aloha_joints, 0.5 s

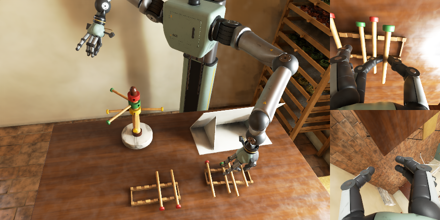R joints 147 57 -123 124 -73 6 135, 537 -293 403, 50 0 -87, 82 32 47, 48, tips 0 -34 145, 23 32 146, 0 31 147, -23 102 129. L joints 98 70 -122 76 -66 8 46, 483 578 78, 0 0 -100, -63 78 0, 6, tips 0 14 145, 23 -80 144, 0 -10 147, -23 -87 141. Torso joints 728. Base. Camera 1220 646 1036, -60 -42 -68, -59 81 2
[1.708, 1.217, -2.131, 1.330, -1.157, 0.145, 0.810, 0.05, 0.000, 0.014, 0.145, 0.023, -0.080, 0.144, 0.000, -0.010, 0.147, -0.023, -0.087, 0.141, 2.558, 1.000, -2.153, 2.164, -1.283, 0.104, 2.356, 0.38, 0.000, -0.034, 0.145, 0.023, 0.032, 0.146, 0.000, 0.031, 0.147, -0.023, 0.102, 0.129, 0.728, 0.000, 0.000, 0.000]

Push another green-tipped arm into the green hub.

[1.732, 1.132, -2.115, 1.329, -1.197, 0.160, 0.719, 0.00, 0.000, 0.004, 0.140, 0.023, -0.078, 0.145, 0.000, 0.006, 0.139, -0.023, -0.088, 0.140, 2.557, 1.001, -2.154, 2.163, -1.282, 0.104, 2.355, 0.38, 0.000, -0.034, 0.145, 0.023, 0.032, 0.147, 0.000, 0.032, 0.147, -0.023, 0.102, 0.129, 0.728, 0.000, 0.000, 0.000]
